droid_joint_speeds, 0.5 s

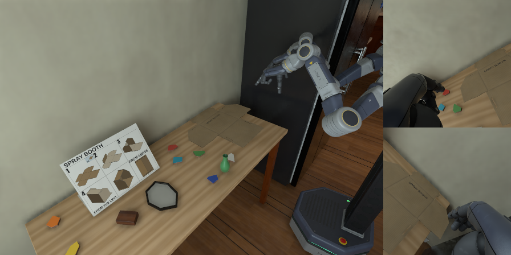R joints -28 61 5 80 -19 -105 12, 586 -19 393, 0 0 -100, 100 0 0, 93, tips 15 -12 123, 19 106 124, 4 86 124, -13 93 123, -28 99 105. L joints 60 82 -54 100 63 -88 29, 540 301 458, 14 0 -99, -99 0 -14, 71, tips 15 12 123, 15 -105 124, 6 -44 75, -10 -41 66, -21 -39 60. Torso joints 740. Base. Camera 273 1286 946, 49 -64 -59, -82 -57 -7

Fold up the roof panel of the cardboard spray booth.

[0.00, 0.00, 0.00, 0.00, 0.00, 0.00, 0.00, 0.26, 0.000, 0.000, 0.000, -0.003, 0.000, 0.000, 0.005, -0.031, -0.071, 0.004, -0.058, -0.101, 0.010, -0.093, -0.098, 0.00, 0.00, 0.00, 0.00, 0.00, 0.00, 0.00, 0.26, 0.000, 0.000, 0.000, 0.000, 0.000, 0.000, 0.000, 0.000, 0.000, 0.000, 0.000, 0.000, 0.000, 0.000, 0.000, 0.000, 0.000, 0.000, 0.000]
